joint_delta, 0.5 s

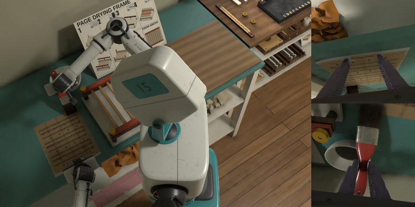R joints 103 50 -115 101 -120 87 -68, 552 -394 123, 33 -51 -79, 84 54 0, 23. L joints 70 26 -97 110 42 -48 -140, 443 -75 18, 35 -55 -76, 85 53 0, 66. Torso joints 343. Base. Camera 59 545 1438, 4 -55 -84, -100 -4 -2

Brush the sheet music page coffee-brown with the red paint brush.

R498494489499467508517487 L500497497495505499497500 B500500500
